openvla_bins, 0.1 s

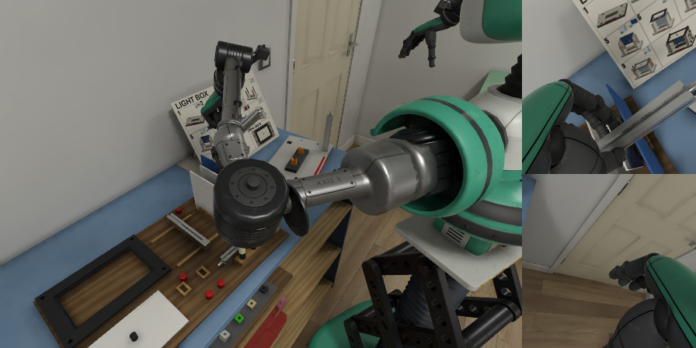R 517 -383 999, 1 80 60, -48 -53 70, 96, tips 15 -12 123, 21 106 124, 4 106 125, -13 107 122, -28 104 102. L -72 -109 773, 24 79 57, 73 24 -64, 15, tips 15 -32 124, 24 -62 126, 6 -61 125, -10 -43 56, -22 -42 51. Base. Camera 1554, -1 -80 -60

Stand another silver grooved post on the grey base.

128 128 128 128 128 128 255 128 128 128 128 128 128 128 128 128 128 128 128 128 128 128 131 126 135 131 133 128 0 128 128 128 128 128 128 128 128 128 128 128 128 128 128 128 128 128 128
